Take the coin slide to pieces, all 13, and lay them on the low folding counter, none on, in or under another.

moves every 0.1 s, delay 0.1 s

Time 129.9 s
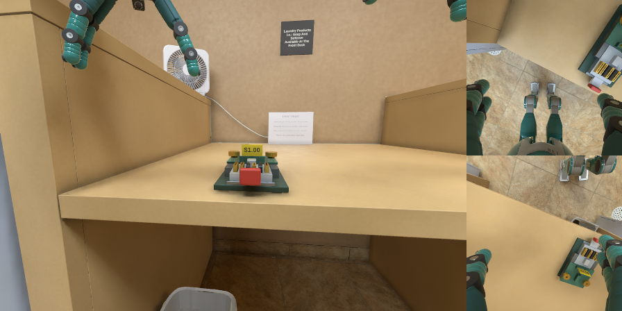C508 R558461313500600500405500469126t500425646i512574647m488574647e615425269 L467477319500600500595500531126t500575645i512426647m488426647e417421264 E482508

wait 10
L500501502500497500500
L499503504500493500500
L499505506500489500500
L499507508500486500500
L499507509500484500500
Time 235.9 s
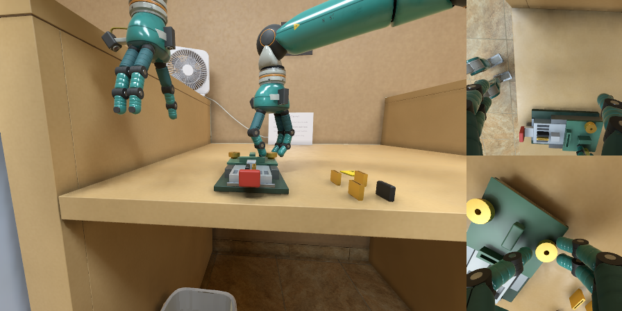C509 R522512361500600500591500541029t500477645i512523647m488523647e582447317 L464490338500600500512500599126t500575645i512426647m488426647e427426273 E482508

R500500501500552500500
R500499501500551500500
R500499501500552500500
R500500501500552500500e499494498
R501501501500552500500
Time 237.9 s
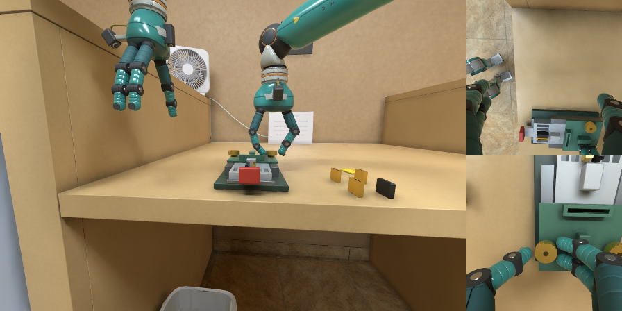C508 R523513361500600500400500508029t500477645i512523647m488523647e578437313 L464491337500600500512500599126t500575645i512426647m488426647e427427272 E482508

hold
Rt500504500i500494500m500495500
Rt500505500
Rt500505500i500494500m500494500
Ri500498499m500498500
Rt500505498i500494498m500496498
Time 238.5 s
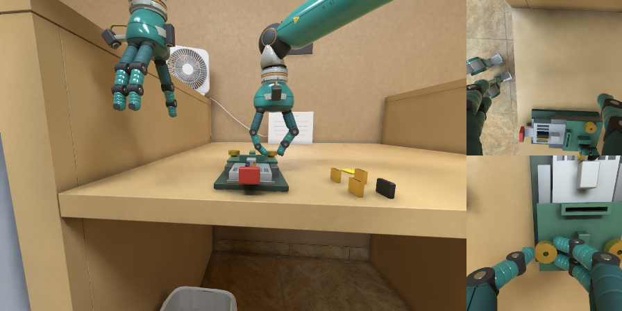C508 R523513361500600500400500509020t500481646i512519648m488519647e578437313 L464491337500600500512500599126t500575645i512426647m488426647e427427272 E482508

Rt500511495i500490496m500492496
Rt500515493i500487495m500489495
R500500500t500514494m500489496
hold
Ri500488496
hold
R500500500500499500500
R500499500500490500500e499498500
R500499500500478500500
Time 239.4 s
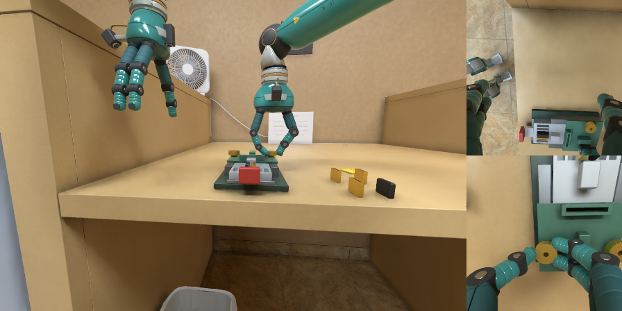C508 R523513361500600500400500508017t500482645i512517646m488517646e578437313 L464491337500600500512500599126t500575645i512426647m488426647e427427272 E482508

R500500501500464500500
R500499501500453500500
R499499501500449500500
R499499501500448500500e500504502
R499499501500448500500
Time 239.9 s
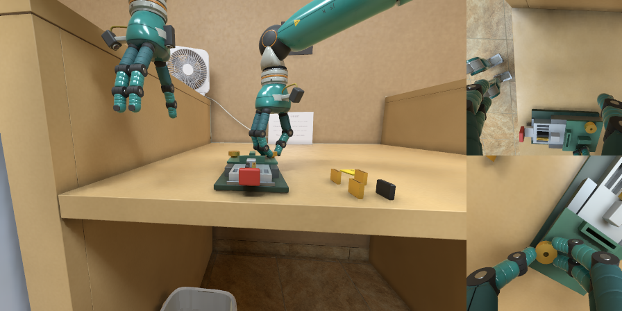C508 R523513361500600500418500443017t500482645i512517646m488517646e579440314 L464491337500600500512500599126t500575645i512426647m488426647e427427272 E482508

R499499500500447500500
R499499500500448500500
R499499500500448500500
R499499500500448500500e500503501
R499499500500447500500
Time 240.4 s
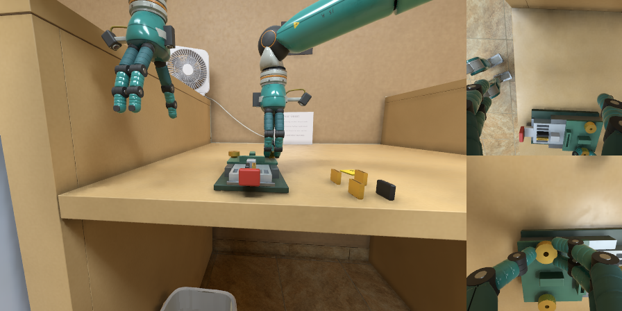C508 R523514361500600500501500400017t500482645i512517647m488517646e580443315 L464491337500600500512500599126t500575645i512426647m488426647e427427272 E482508

R498499499500448500500
R499499499500448500500
R499499499500448500500e502503500
R499499499500448500500
R499499499500448501500
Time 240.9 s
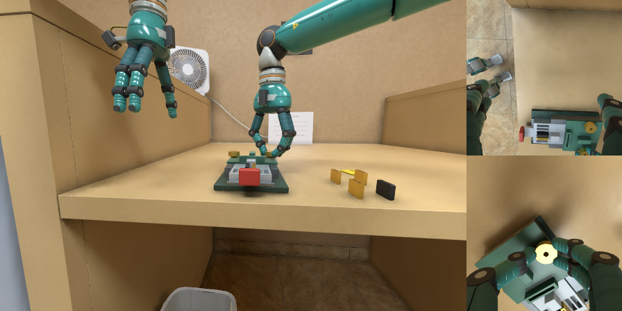C508 R522513361500600500583500444017t500482645i512517647m488517646e580446315 L464491337500600500512500599126t500575645i512426647m488426647e427427272 E482508

R500499499500447501500
R500499499500447500500e501501500
R500499499500448500500
R500499499500448500500
R500499499500448500500
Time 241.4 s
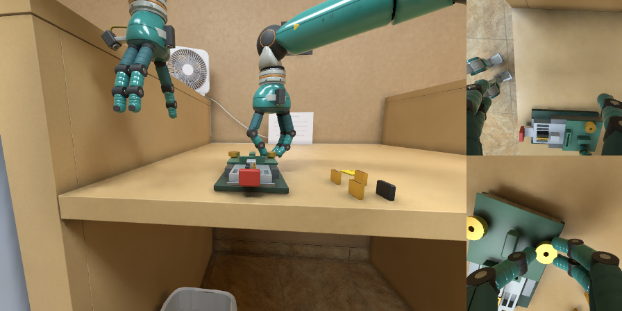C508 R522514360500600500593500537017t500483645i512517647m488517646e581448316 L464491337500600500512500599126t500575645i512426647m488426647e427427272 E482508

R501499499500448500500
R501499499500448500500e502500499
R501499499500448500500
R501499500500448500500
R501499500500447500500
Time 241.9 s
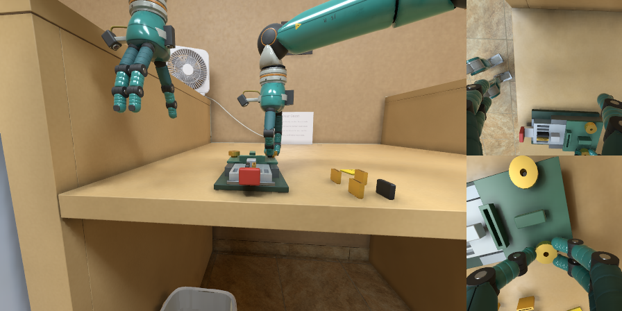C508 R522513360500600500522500598017t500482645i512517647m488517646e583449316 L464491337500600500512500599126t500575645i512426647m488426647e427427272 E482508

R501499500500449500500
R501499501500459500500
R500499501500470500500e499499500
R500499500500484500500
hold
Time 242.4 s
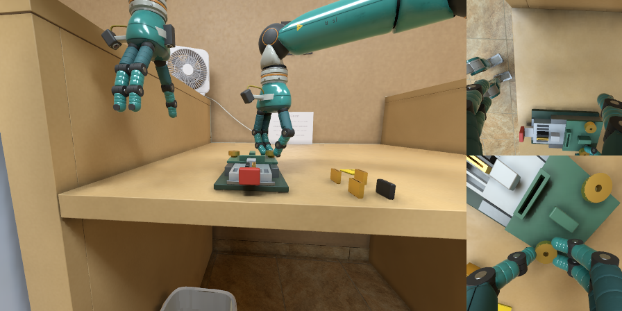C508 R523513360500600500444500583017t500482645i512517647m488517646e583451316 L464491337500600500512500599126t500575645i512426647m488426647e427427272 E482508

R500499500500499500500
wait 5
R500498500
hold
hold
Rt500511496i500491497m500493498
Rt500504499i500497499m500497499
Rt500499500i500501500m500501500
Rt500498500i500502500m500502500
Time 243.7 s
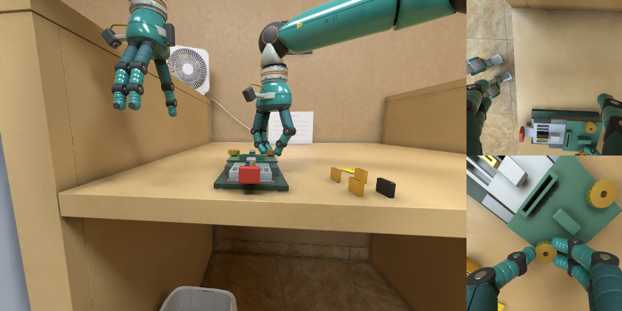C508 R523512360500600500440500580019t500481645i512517647m488518646e583450316 L464491337500600500512500599126t500575645i512426647m488426647e427427272 E482508

Rt500497500i500503500m500503500
hold
hold
Rt500499500i500502500m500501500
R500501500500502500500t500499500i500502500m500501500
R500500500500511500500t500499500m500501500
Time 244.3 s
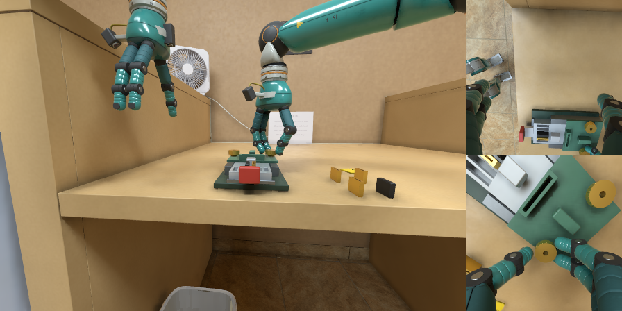C508 R523512360500600500440500580026t500478645i512521647m488521646e583450316 L464491337500600500512500599126t500575645i512426647m488426647e427427272 E482508

R500499500500522500500t500499500m500501500
R499499500500536500500m500501500
R499499499500547500500
R499499500500551500500e498494499
R499499500500551500500
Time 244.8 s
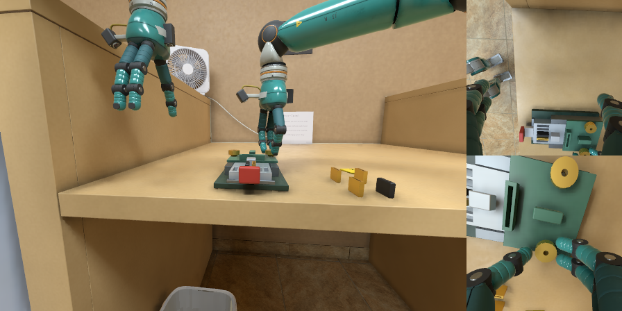C508 R523512360500600500496500600028t500477645i512522647m488522646e583450316 L464491337500600500512500599126t500575645i512426647m488426647e427427272 E482508

R499499500500552500500
R499501500500552500500
R499500501500552500500e498495499
R499500501500553500500
R499499501500552500500
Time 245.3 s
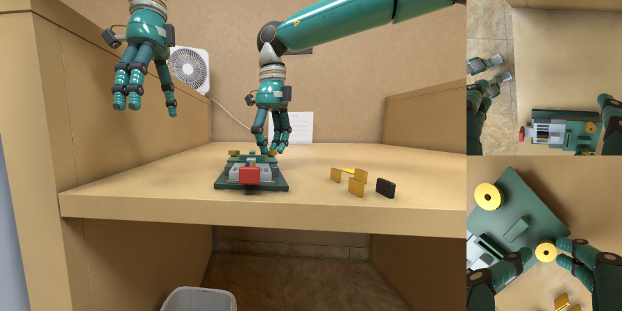C508 R522512360500600500580500560028t500477645i512522647m488522646e582448316 L464491337500600500512500599126t500575645i512426647m488426647e427427272 E482508

R500500501500552500500
R500500501500552500500e498494499
R500500501500552500500
R500500501501552500500
R501501500500553500500
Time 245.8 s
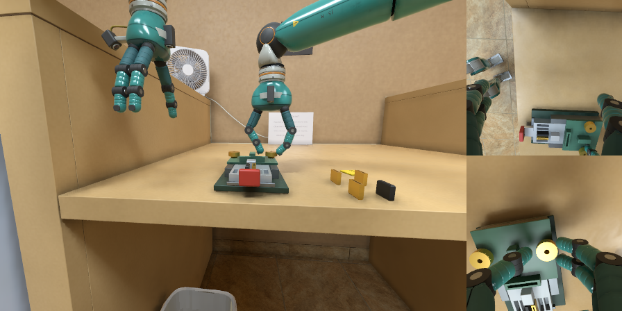C508 R522512361500600500595500468028t500477645i512522647m488522646e581446315 L464491337500600500512500599126t500575645i512426647m488426647e427427272 E482508

R501499501500552500500e499493498
R501500501500552500500
R500500501500552500500
R501501500500552500500
R501499500500552500500e499493497
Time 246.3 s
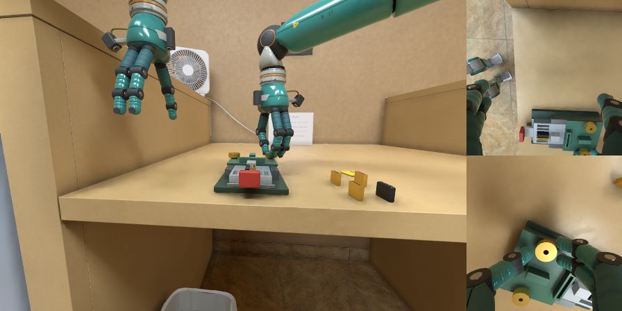C509 R522512362500600500527500404028t500477645i512522647m488522646e580443316 L464491338500600500512500599126t500575645i512426647m488426647e427426273 E482508

R501500500500552500500
R501500500500552500500
R501499499500553500500
R501501499500552500500e498493498
R501501499500552500500
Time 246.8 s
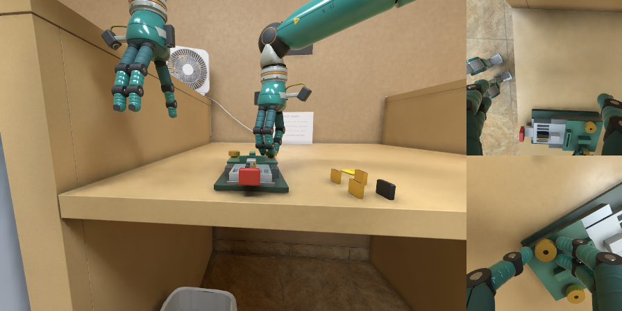C508 R523512361500600500435500424028t500477645i512522647m488522646e580441314 L464491337500600500512500599126t500575645i512426647m488426647e427427272 E482508

R500501499500552500500
R500501499500551500500
R500502499500541500500
R500502499500530500500
R500500500500516500500e497496499
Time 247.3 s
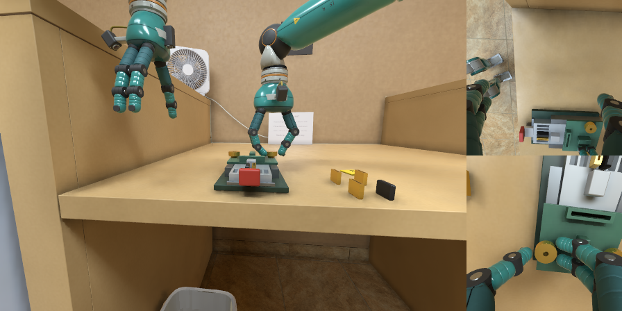C508 R523513360500600500400500500028t500477645i512522647m488522646e579438313 L464491337500600500512500599126t500575645i512426647m488426647e427427272 E482508

hold
R500500500
R500500500500500500500t500504500i500495500m500496500
Rt500505500i500494500
Rt500505500i500494499m500495500
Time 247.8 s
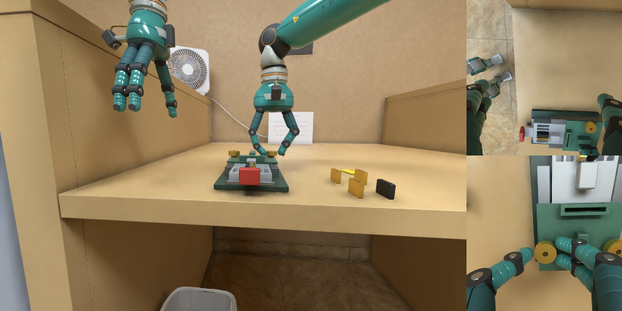C508 R523513361500600500400500509024t500479645i512520647m488521646e578437313 L464491337500600500512500599126t500575645i512426647m488426647e427427272 E482508

Rt500505500i500496499m500495500
Rt500502499m500499500
Rt500508497i500493498m500495498
Rt500513494i500489496m500491496
Rt500515494i500488496m500489496
Ri500488495
R500500500500498500500i500488496
R500500500500489500500
R500499501500478500500
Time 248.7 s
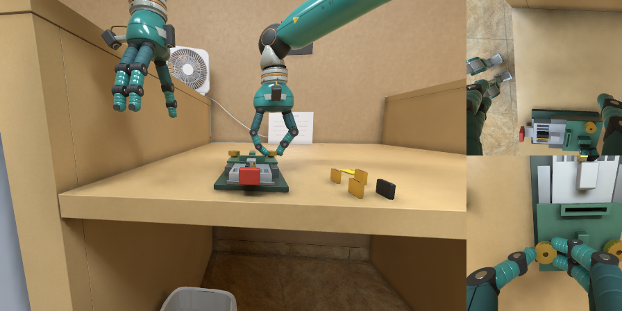C508 R523513361500600500400500508017t500482645i512516646m488517646e578437313 L464491337500600500512500599126t500575645i512426647m488426647e427427272 E482508

R500499501500464500500
R500499501500454500500
R499499501500449500500
R499499501500448500500e500504502
R499499501500448500500
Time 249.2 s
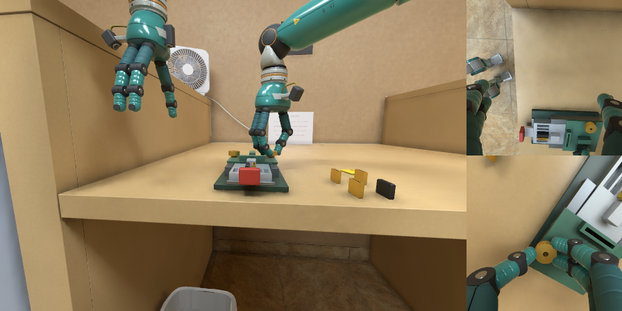C508 R523513361500600500418500443017t500482645i512516647m488517646e579440314 L464491337500600500512500599126t500575645i512426647m488426647e427427272 E482508

R499499501500447500500
R499499501500447500500
R498499500500448500500e501503501
R498499500500448500500
R498499500500448500500
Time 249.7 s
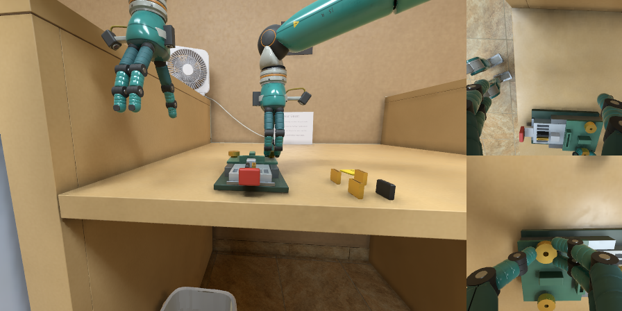C508 R523513361500600500501500400017t500483645i512517647m488517646e580443315 L464491337500600500512500599126t500575645i512426647m488426647e427427272 E482508

R498499500500448501500
R498499499500448501500e502503500
R499499499500448500500
R499499499500448500500
R499499499500448500500
